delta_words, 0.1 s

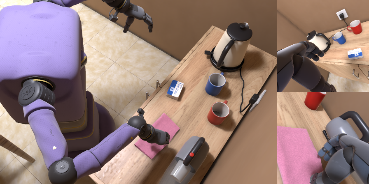R 62 1011 345, -11 99 5, 98 11 -16, 42, tips 16 6 105, 26 64 107, 7 64 107. L -14 734 719, 0 100 0, -99 0 -11, 83, tips 17 11 104, 26 -92 107, 7 -92 107. Camera 1081, -1 87 50, 100 2 0

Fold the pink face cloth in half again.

R left 9 down 2 near 4 ccw 9 tipright 1 open 1t500499500i500500500m500500500 L right 0
